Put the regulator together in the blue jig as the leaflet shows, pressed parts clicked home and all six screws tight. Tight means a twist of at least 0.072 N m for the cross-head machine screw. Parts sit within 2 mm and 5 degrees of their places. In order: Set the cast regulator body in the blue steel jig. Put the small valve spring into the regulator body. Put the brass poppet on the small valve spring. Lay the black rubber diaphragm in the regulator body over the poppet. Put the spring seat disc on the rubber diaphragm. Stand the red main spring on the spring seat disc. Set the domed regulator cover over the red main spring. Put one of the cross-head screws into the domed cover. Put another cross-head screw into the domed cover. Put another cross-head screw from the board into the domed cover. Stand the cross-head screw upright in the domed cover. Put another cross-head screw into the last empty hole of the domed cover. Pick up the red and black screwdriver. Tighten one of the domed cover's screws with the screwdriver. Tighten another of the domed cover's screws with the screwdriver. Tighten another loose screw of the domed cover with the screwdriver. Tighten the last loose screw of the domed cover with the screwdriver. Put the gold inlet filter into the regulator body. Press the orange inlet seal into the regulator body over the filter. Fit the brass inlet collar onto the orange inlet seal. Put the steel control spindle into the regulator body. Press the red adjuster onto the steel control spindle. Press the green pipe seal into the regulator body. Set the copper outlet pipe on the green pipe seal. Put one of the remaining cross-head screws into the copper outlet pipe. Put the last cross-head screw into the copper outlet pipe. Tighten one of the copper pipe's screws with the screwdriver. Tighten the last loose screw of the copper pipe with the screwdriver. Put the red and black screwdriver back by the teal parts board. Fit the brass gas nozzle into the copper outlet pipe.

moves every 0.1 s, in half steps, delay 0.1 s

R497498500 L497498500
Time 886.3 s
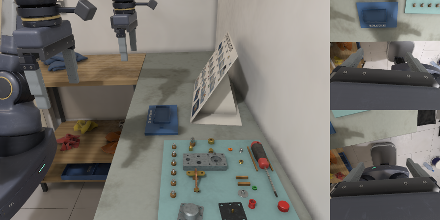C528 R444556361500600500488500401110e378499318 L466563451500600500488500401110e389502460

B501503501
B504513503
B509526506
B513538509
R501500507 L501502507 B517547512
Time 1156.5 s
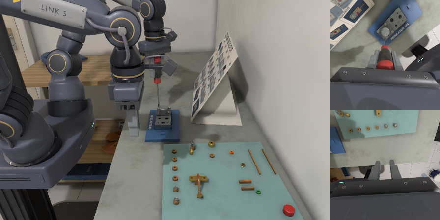C528 R478586369500600500499500400024e404501362 L487588468500600500429500429029e428507514

L499498499499380499500
L499498499499380499500
L499498499500380500500
L499498499500380500500
L500498500500378500500
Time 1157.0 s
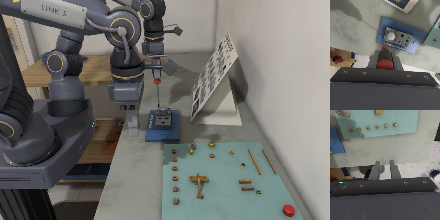C528 R478586369500600500499500400024e404501362 L487588467500600500528500404029e426504510

L500498500500378500500
L500500500500386500500
L499506499500428500500
L497508500500472500500
L499506501
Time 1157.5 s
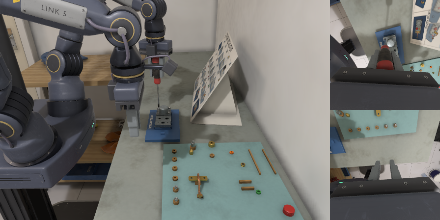C528 R478586369500600500499500400024e404501362 L487589467500600500595500468029e425503506

hold
hold
L496502501499546499500
L496502501499592499500
L496502501499618499500
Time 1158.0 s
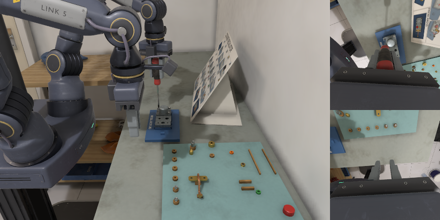C528 R478586369500600500499500400024e404501362 L487589467500600500582500443029e425503507

L497502503500620500500
L497502503500620500500e510510521
L497502503500620500500
L497502503500622500500
L497502503500620500500
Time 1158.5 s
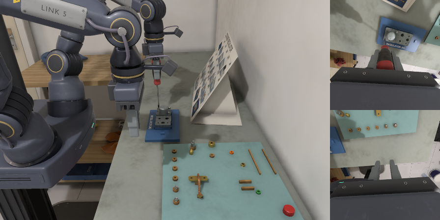C528 R478586369500600500499500400024e404501362 L487589467500600500502500400029e427505511

L499502504500618500500
L500502503500618500500
L500502503500622500500
L500502503500622500500
L500502503499620499500
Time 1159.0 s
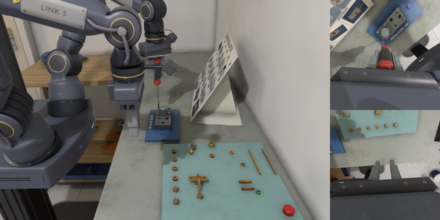C528 R478586369500600500499500400024e404501362 L487589468499600500415500447029e429507514

L500502503499620499500
L501502501499618499500e515516521
L500502500500620500500
L500502500500622500500
L500502500499620499500
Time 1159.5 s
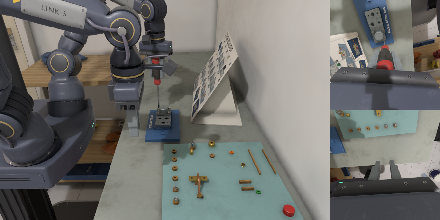C528 R478586369500600500499500400024e404501362 L487589468499600500412499547029e432510519

L500502500499618499500
L500502500499618499500
L500502500499620499500
L499502499500612500500e520524523
L499496499500572500500
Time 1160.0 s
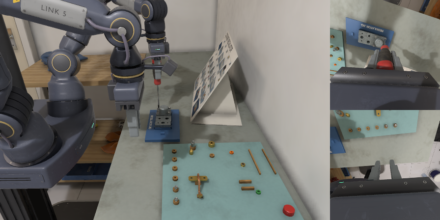C528 R478586369500600500499500400024e404501362 L488589468500600500495500600029e435514523

L499492501499522499500
L497490503499458499500
L497494503500406500500
L497496500500378500500
L499498501500372500500
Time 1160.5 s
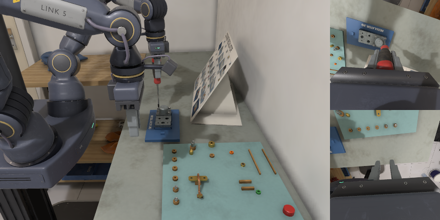C528 R478586369500600500499500400024e404501362 L488588468500600500473500596029e435514523

L496498501500374500500
L496498501500372500500
L496498501500374500500
L496498501500374500500
L496498501500372500500
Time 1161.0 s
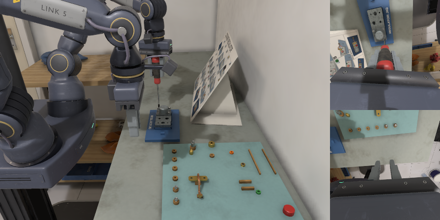C528 R478586369500600500499500400024e404501362 L487588468500600500402500518029e430509518

L496498499500374500500
L496498499500372500500
L496498499500372500500
L496498499500372500500e496494487
L499500499500384500500
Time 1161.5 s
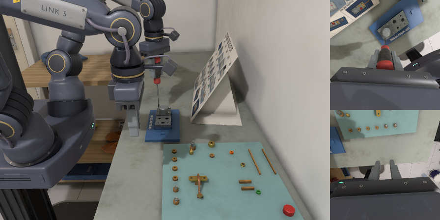C528 R478586369500600500499500400024e404501362 L487588468500600500441500419029e427506513

L500504500500424500500
L499508499500466500500
L497506500
L499504501
hold
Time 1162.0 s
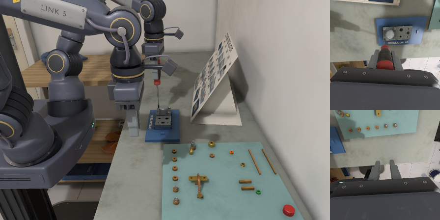C528 R478586369500600500499500400024e404501362 L487589467500600500483500401029e427506512

hold
L499504501500524500500
L499504501500544500500
L497504503500556500500
L497504503499556499500
L497504503499556499500
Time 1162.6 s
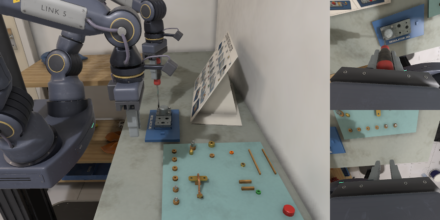C528 R478586369500600500499500400024e404501362 L487589468500600500455500410029e428506513

L499504501500556500500
L499504501500556500500
L499504501500556500500
L499504501500558500500
L500504503500558500500
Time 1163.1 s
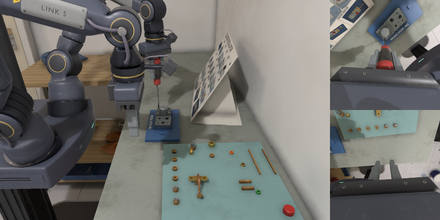C528 R478586369500600500499500400024e404501362 L487589468500600500419500441029e429507514

L500504503500556500500
L500504503499556499500
L499504501500556497500
L499504501501558499500
L500504500500558500500
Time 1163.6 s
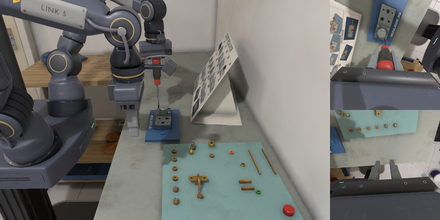C528 R478586369500600500499500400024e404501362 L487589468500600500400500490029e430508516

L500504503500556500500
L499498501500498500500
hold
hold
hold
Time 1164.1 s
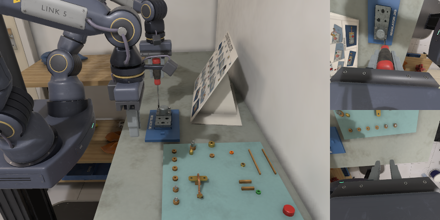C528 R478586369500600500499500400024e404501362 L487589468499600500400499499029e430509517

hold
L497490500
L497482500500494500500
L497476500500458497500
L494474500500416497500
L494474497500396500500
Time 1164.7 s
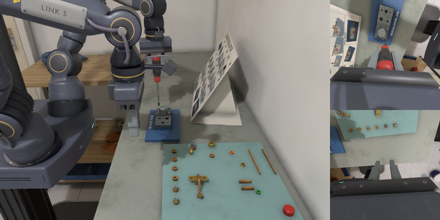C528 R478586369500600500499500400024e404501362 L487586468500600500402500481029e429508516

L499476496500390500500
L507486490500390500500
L513494485500390500500
L516498479499390499500
L516498479499392499500
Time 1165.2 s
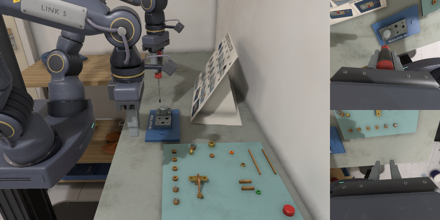C528 R478586369500600500499500400024e404501362 L489582465500600500470500405029e428505510

L516498479499392499500
L516500479500390500500
L519498479500390500500
L519498479499390499500
L517498480499390499500e514502475
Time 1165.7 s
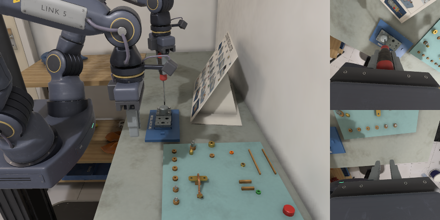C528 R478586369500600500499500400024e404501362 L494582460500600500554500416029e431505504

L516500482499392499500
L513506487499390499500
L507514493499390499500
L501520499500388500500
L500522500500398500500
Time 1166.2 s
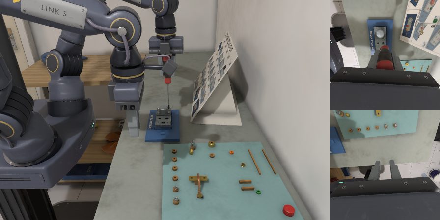C528 R478586369500600500499500400024e404501362 L497585456500600500600500497029e433505497

L500516500500432500500
L499508501
L497506503
L497510503
L499508501500500500500
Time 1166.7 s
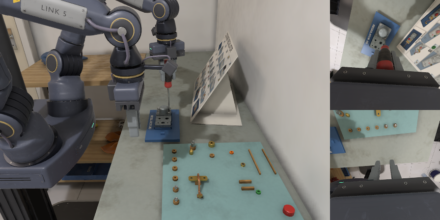C528 R478586369500600500499500400024e404501362 L498588456500600500593500536029e433505494

hold
hold
L496504501499546499500
L496504501499592499500
L496504501500618500500
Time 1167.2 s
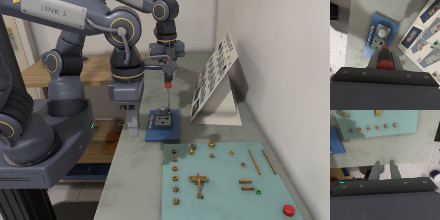C528 R478586369500600500499500400024e404501362 L497588456501600500600499507029e433506495

L496504501500620500500
L496504501500620500500
L496504501500618500500e515514527
L497504503500620500500
L497502503500618500500
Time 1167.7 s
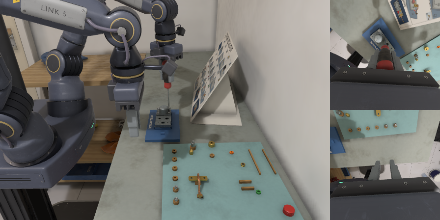C528 R478586369500600500499500400024e404501362 L497589456501600500564500423029e435507500

L497502503500618500500
L497502503500620500500
L497502503500618500500
L499502501500618500500
L499502501500620500500
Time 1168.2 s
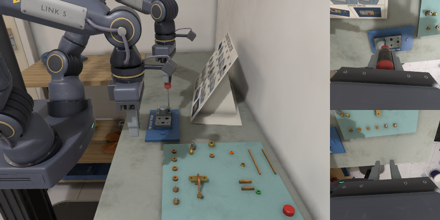C528 R478586369500600500499500400024e404501362 L497589457501600500467500406029e438510505

L500502503500618500500
L500502503500616500500e518518524
L499502501500618500500
L499502501500620500500
L499502501500618500500
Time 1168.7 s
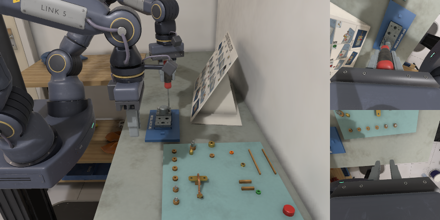C528 R478586369500600500499500400024e404501362 L497589457500600500400500491029e442514511

L500502500500620500500
L500502500500618500500
L500502500500618500500
L500502500500620500500e521526521
L500502500500620500500
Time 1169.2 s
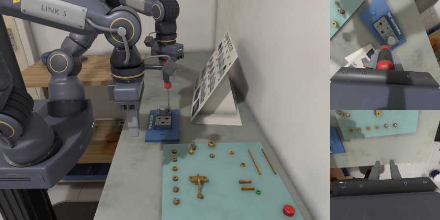C528 R478586369500600500499500400024e404501362 L497589457500600501433500574029e445518514

L500502500500620500500
L499502501500620500500
L497502500500612500500
L499496501500574500500
L499492501500522500500
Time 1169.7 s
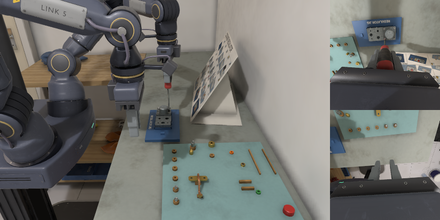C528 R478586369500600500499500400024e404501362 L498589457501600500527499596029e450524519

L499490501500458500500
L496494501499410499500e489486491
L497496503499384499500
L497498503500380500500
L497496503500382500500
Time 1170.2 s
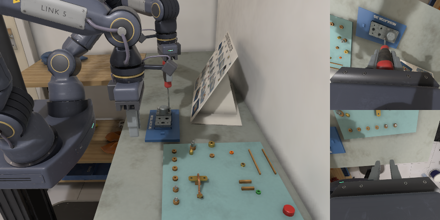C528 R478586369500600500499500400024e404501362 L498588457500600500469500595029e448522518

L497498500500380500500
L496498501500380500500
L496498501500376500500
L496498501499376499500
L496498499499380499500e489486486
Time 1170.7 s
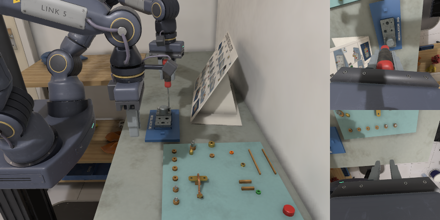C528 R478586369500600500499500400024e404501362 L497588457500600500400500508029e442514512

L496498499500382500500
L497498500500378500500
L497498500500380500500
L496498499500378500500
L496498499500380500500
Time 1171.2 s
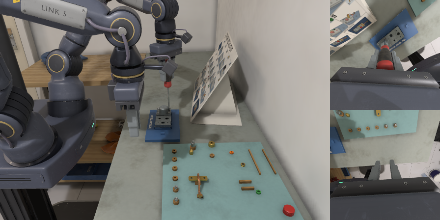C528 R478586369500600500499500400024e404501362 L497588457500600500435500424029e440512508

L499498499499378499500
L500498500499380499500
L497498500499380499500
L499498499500380500500
L499498499500380500500e494494483
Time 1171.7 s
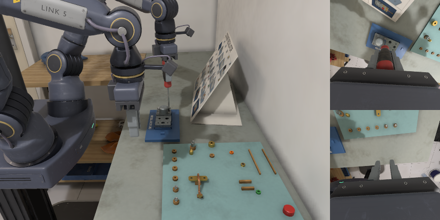C528 R478586369500600500499500400024e404501362 L497588456500600500537500407029e436508502

L500498500500380500500
L500500500499386499500
L499504501499426499500
L497508500500470500500
L499508501500494500500
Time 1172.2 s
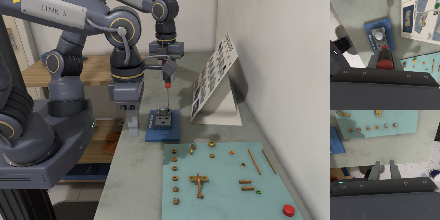C528 R478586369500600500499500400024e404501362 L497588456500600500594500467029e434507498

hold
hold
hold
L497502503500548500500
L496502501500596500500
L496502501500620500500
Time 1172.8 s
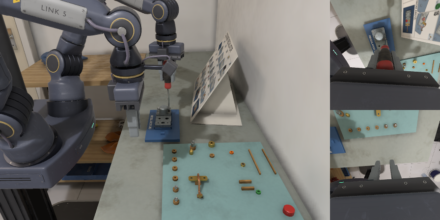C528 R478586369500600500499500400024e404501362 L497589456500600500591500458029e435507498

L497502503500624500500
L497502503500622500500
L497502503500624500500
L497502503500622500500e517516526
L500502503500624500500
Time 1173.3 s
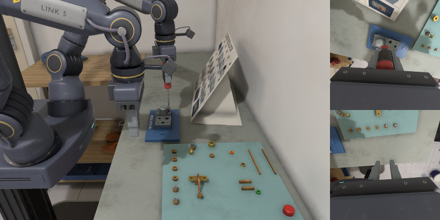C528 R478586369500600500499500400024e404501362 L497589456501600500508500400029e437509503

L500502503500622500500
L500502503500624500500
L500502503500622500500
L500502503500622500500
L499502501500624500500
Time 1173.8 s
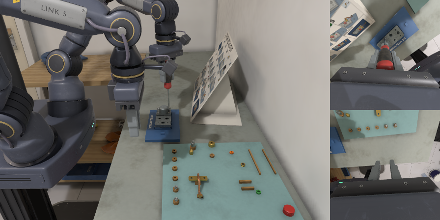C528 R478586369500600500499500400024e404501362 L497589457500600500417500445029e441513509

L499502501500624500500e520522526
L499502501500624500500
L501502501499622501500
L500502500499626501500
L500502500500624500500
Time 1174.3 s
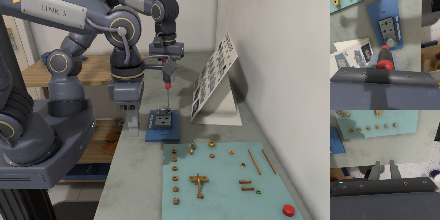C528 R478586369500600500499500400024e404501362 L497589457500600500412500547029e445517514

L497502500499622499500
L500502500500622500500
L500502500500622500500e522532520
L500502500499616501500
L499496501499576501500
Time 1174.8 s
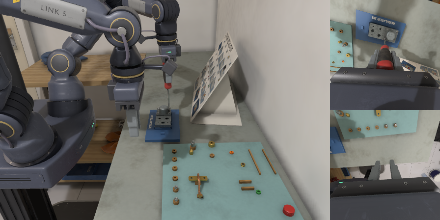C528 R478586369500600500499500400024e404501362 L498589457500600501499499600029e449523518

L499492501499526499500
L496490501499460499500
L496494501500410500500
L497496503500384500500
L499498501500380500500
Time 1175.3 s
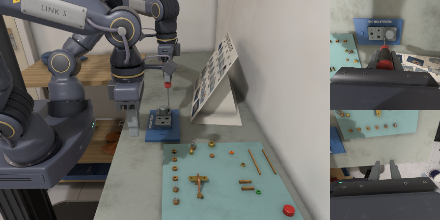C528 R478586369500600500499500400024e404501362 L497588457500600500501500600029e449523518

L497498503500380500500
L496498501500378500500e487482484
L496498501500380500500
L497498500500380500500
L497498500500380500500
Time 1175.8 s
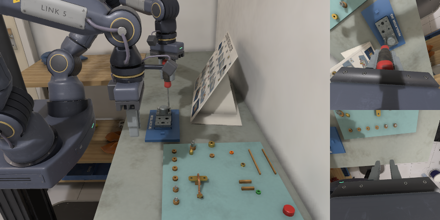C528 R478586369500600500499500400024e404501362 L497588457500600500413500549029e445517514

L497496500500378500500
L494498500500380500500
L496498501500382500500
L497498500499380499500e489488486
L499498499499380499500
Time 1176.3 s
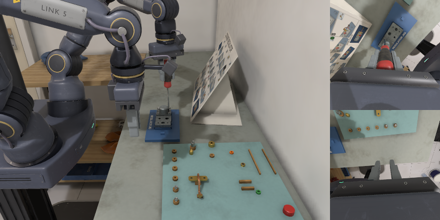C528 R478586369500600500499500400024e404501362 L497588457500600500415500447029e440512509

L497498500500380500500
L497498497500380500500
L499498499500378500500
L499498499500378500500
L499498501500378500500
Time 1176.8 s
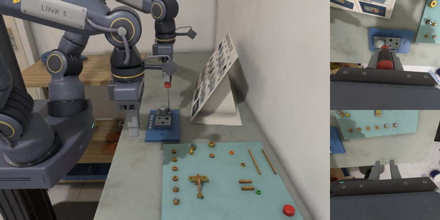C528 R478586369500600500499500400024e404501362 L497588456500600500517500401029e437509503

L500498500499380499500
L500498500499382499500
L499500499500388500500e496494484
L497504500500428500500
L499510501500468500500
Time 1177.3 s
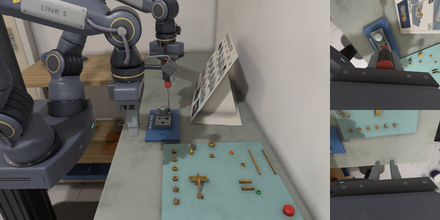C528 R478586369500600500499500400024e404501362 L497588456500600500593500462029e435507498

hold
hold
hold
L496502501500548500500
L496502501500596500500
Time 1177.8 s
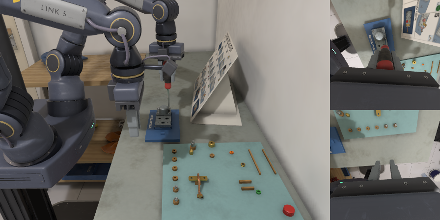C528 R478586369500600500499500400024e404501362 L497589456500600500594500466029e435507498

L496502501500622500500
L497502503500624500500
L497502503500624500500
L497502503500622500500
L497502503500624500500
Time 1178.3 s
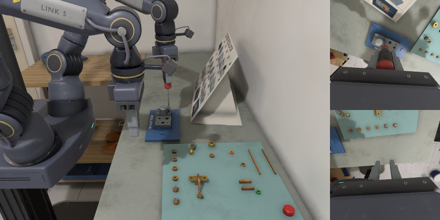C528 R478586369500600500499500400024e404501362 L497589456500600500520500402029e437508503

L499502504500626500500
L500502503500622500500e518520524
L500502503500624500500
L500502503500624500500
L500502503500624500500
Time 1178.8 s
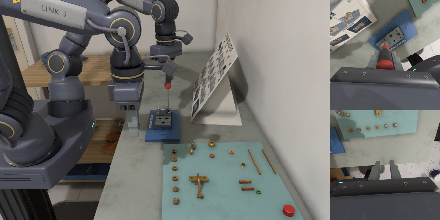C528 R478586369500600500499500400024e404501362 L497589457500600500423500436029e440512508

L499502501500626500500
L499502501500624500500
L500502500500624500500
L500502500500622500500e522524523
L500502500500624500500
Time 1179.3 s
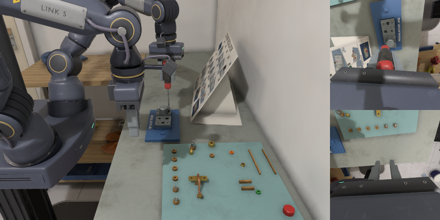C528 R478586369500600500499500400024e404501362 L497589457500600501407500538029e444516512

L500502500499622501500
L500502500499624501500
L500502500499622501500
L497502500499626499500
L497502500499614499500e520530520
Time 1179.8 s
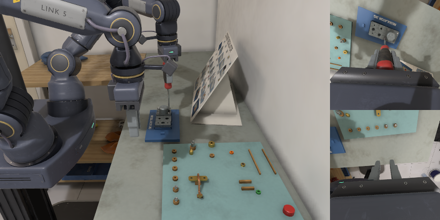C528 R478586369500600500499500400024e404501362 L498589457500600500500500600029e449523518

L497496500500574500500
L499492501499526501500
L499490501499460501500
L497494503500410500500
L497496500500384500500
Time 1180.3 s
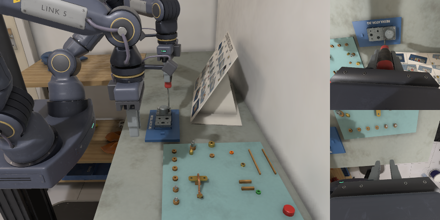C528 R478586369500600500499500400024e404501362 L498588457500600500501500600029e449523518

L497498503500380500500
L497498503500378500500
L496498501501380499500
L496498501501378499500e487482484
L496498501500380500500
